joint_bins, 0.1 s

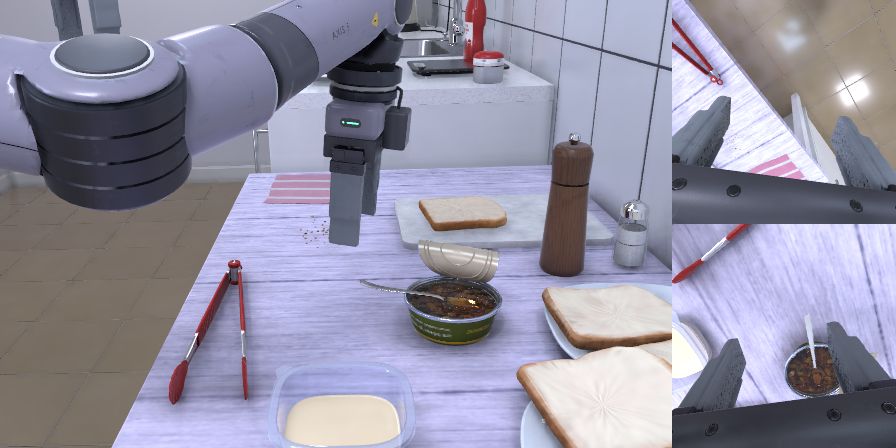R joints 69 56 -56 76 80 -103 74, 489 -418 137, -5 8 -100, 85 53 0, 77. L joints 101 -6 -70 73 95 -111 81, 399 -59 302, 0 0 -100, 0 100 0, 94. Torso joints 325. Camera 63 -844 363, 64 68 -36, 72 -69 -3

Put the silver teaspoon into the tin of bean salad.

124 135 129 146 129 129 138 254 128 128 128 128 128 128 128 255 128
